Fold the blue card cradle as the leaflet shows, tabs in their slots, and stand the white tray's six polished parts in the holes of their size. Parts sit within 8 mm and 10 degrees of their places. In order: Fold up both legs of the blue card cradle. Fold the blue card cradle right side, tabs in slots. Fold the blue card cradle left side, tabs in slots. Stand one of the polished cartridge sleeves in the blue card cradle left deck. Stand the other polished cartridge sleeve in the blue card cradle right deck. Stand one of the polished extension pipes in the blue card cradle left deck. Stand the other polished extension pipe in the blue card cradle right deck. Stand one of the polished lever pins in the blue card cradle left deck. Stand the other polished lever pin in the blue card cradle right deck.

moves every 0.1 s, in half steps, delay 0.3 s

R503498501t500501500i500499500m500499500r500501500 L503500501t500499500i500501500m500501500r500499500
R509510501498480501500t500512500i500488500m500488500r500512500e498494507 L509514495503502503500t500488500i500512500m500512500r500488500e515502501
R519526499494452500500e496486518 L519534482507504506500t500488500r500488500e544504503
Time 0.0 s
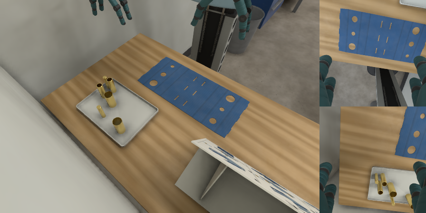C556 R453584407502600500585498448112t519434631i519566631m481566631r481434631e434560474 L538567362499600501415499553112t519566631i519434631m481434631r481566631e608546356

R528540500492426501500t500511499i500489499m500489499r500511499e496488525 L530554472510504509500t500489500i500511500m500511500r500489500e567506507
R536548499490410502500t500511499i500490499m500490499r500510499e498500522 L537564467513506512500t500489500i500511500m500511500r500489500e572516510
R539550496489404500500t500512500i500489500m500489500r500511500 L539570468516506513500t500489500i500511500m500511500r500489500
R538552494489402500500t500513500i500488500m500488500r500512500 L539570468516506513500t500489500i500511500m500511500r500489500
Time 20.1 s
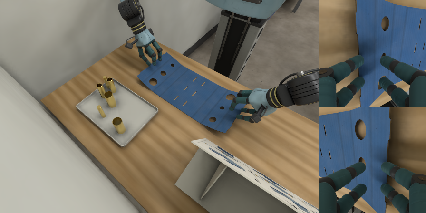C556 R491633402535588469433547558021t519482631i519520631m481520632r481482631e466572495 L566632337462587532435450558022t519518631i519480631m481480632r481518631e658568343

R506504498m500492498 L498506505m500509498
R498516505497500497500i500502500m500489497 L504518499503500503500i500507499m500509497
R493528509496500495500i500504501m500488497 L509528495i500507499
R491534510m500487496 L511536494m500508497
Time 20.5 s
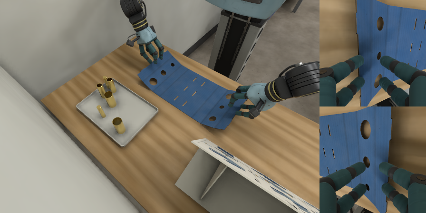C556 R492630401533589470432545559016t519482631i519515630m481522632r481482631e466572493 L565628338464588530434453559022t519518631i519480631m481480632r481518631e657567342

R493536509m500487496 L511536496
R491534510m500499499 L512534493i500499500m500501500
R492526512m500505501 L511524494i500496501m500495502
R495516508m500506502 L509514495
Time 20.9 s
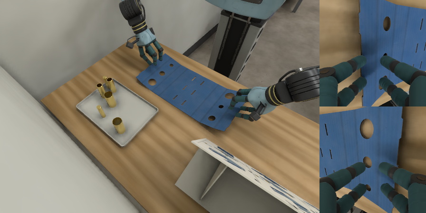C556 R491634401535589469433547558018t519482631i519517630m481516631r481482631e466573494 L566632337463587531435451558017t519518631i519485631m481485630r481518631e658568342

R495506508 L507506495
R492502507 L509502495i500498500
R486498509499500498500 L512498491501500502500m500498500
R482494515497500497500m500501500 L520494486504500505500m500499500
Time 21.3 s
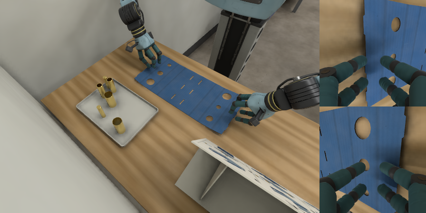C556 R490639403535588469433547558019t519482631i519517631m481516630r481482631e467574495 L568637336463587532435451558018t519518631i519484631m481484631r481518631e658569343

R481488518496500495500 L522488483505500507500
R485482516493500494500 L518482485507500506500
R489482510 L511482490504500505500
L505486496
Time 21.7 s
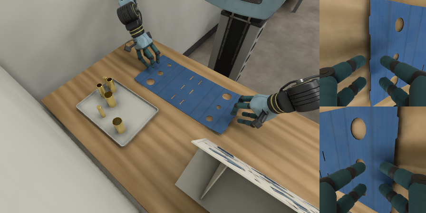C556 R487639404536587468434548557019t519482631i519517631m481517631r481482631e467572497 L570637333461586533435449557020t519518631i519482631m481482631r481518631e660568344

R499494503
hold
hold
hold
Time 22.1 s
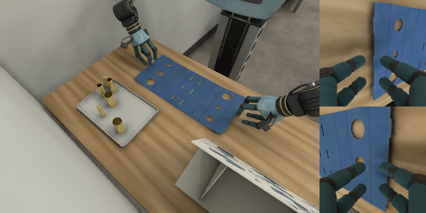C556 R486636406538586466435551556019t519482631i519517631m481518631r481482631e468571499 L572634332459584535437446556020t519518631i519482631m481482631r481518631e661567344

hold
hold
L503500501
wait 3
R492508503501498502500 L494512513499498498500
R486518503503498503500 L485522523497498497500
R488530502503498503500 L477532530497498497500
R494536502503498503500 L476532528497498497500e479510489
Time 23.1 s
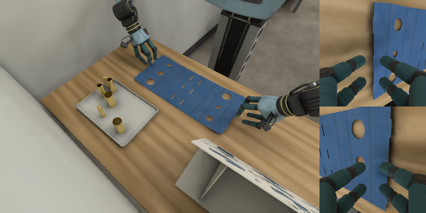C556 R486636406538586466435551556019t519482631i519517631m481518631r481482631e468571499 L572634332459584535437446556020t519518631i519482631m481482631r481518631e661567344

R504532499 L480526522e481508490
R508522497501500504500e497506486 L485516516497500499500
R511510494 L488508513
R512502493 L489502510
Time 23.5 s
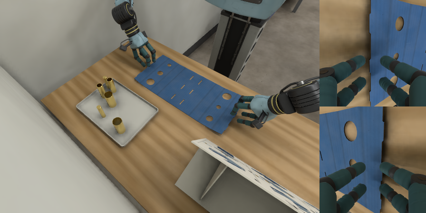C556 R484640406538587468434550556019t519482631i519517631m481518631r481482631e467572498 L569639336460586533435448556020t519518631i519482631m481482631r481518631e659569343

L493500509
hold
Rm500499500 Li500502500
Ri500499500
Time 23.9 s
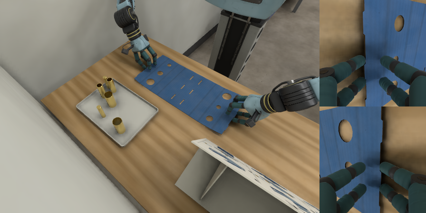C556 R485643405536588469433548556019t519482631i519518631m481518631r481482631e467573496 L566641338461586532435449556021t519518631i519481631m481482631r481518631e657570342

Li500503499m500503499
Li500504499m500504499
Ri500498500m500498500
Li500505499m500504499
Rm500497500 Lm500505499
Li500506499
R504498499i500497500 L497496503m500505499
R506494498m500497500 L495492504499500498500m500505499
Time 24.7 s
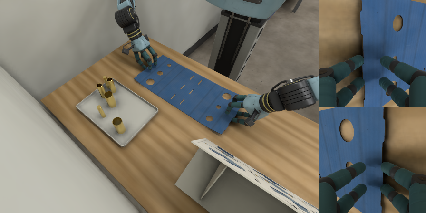C556 R485643405536588469433548556020t519482631i519519631m481519631r481482631e467573496 L566641338461586532435450557022t519518631i519480631m481480631r481518631e657570342

R508486497m500496500 L494486507m500505499
R509476497 L495478508496500495500i500506498
R511466494 L495472510493500494500i500503499
R511460494i500500499m500500499 L493464511493500492500i500499500m500499500
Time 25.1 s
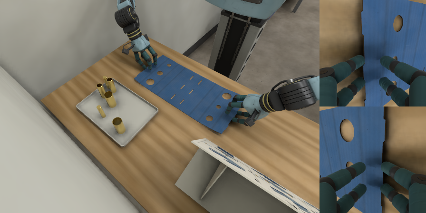C556 R485643405536588469433548557021t519482631i519520632m481520632r481482631e467573496 L566641338461587532435450557021t519518631i519481631m481481631r481518631e656570342

R512458493i500501500m500502500 L492464512493500492500i500497501m500497501
R512460491 L488464513493500492500
R512464491 L487470511493500494500
R512472491 L489476510495500493500i500499500
